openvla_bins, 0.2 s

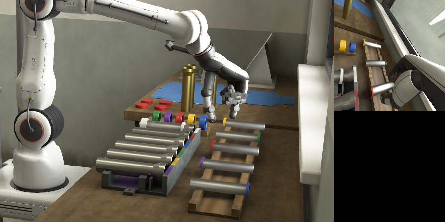R 163 9 1627, 3 99 17, 83 -12 54, 34, tips 21 28 177, 21 106 178, 9 61 105, -14 57 93, -30 56 84. Camera 495, 5 -97 -23

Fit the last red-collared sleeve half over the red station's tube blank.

133 131 128 132 103 123 64 128 128 128 128 128 128 128 128 128 128 128 128 128 128 128
